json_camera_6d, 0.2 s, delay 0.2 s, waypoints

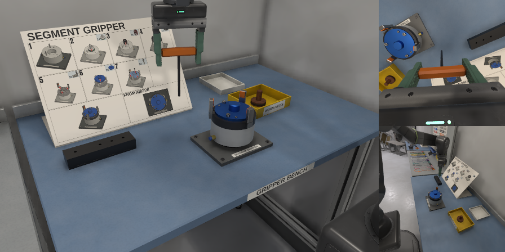R -24 -152 699, -2 86 51, -98 9 -19, 79. Base. Camera 459, 1 -86 -51
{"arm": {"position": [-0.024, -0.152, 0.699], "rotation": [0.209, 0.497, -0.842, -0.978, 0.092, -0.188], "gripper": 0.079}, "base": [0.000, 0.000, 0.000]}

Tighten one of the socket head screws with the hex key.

{"arm": {"position": [0.090, -0.171, 0.734], "rotation": [0.671, 0.385, -0.634, -0.741, 0.336, -0.581], "gripper": 0.070}, "base": [0.000, 0.000, 0.000]}
